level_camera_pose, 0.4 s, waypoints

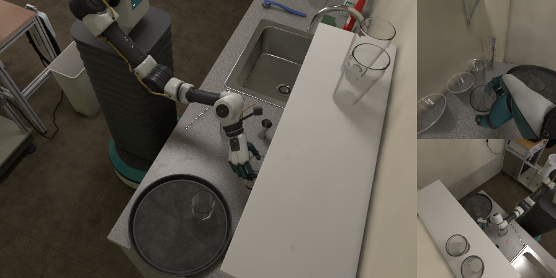R 203 937 482, 61 78 -14, -22 0 -98, 57, tips 15 10 124, 21 82 125, 3 81 125, -13 76 122, -28 77 110. Camera 1079, 4 85 53, 100 -5 0
R551734370561578486478500402057t500500500i500500500m500500500r500500500l500500500

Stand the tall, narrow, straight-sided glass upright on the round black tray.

R527708353557577472456500410042t501519498i499488498m500491498r500501500
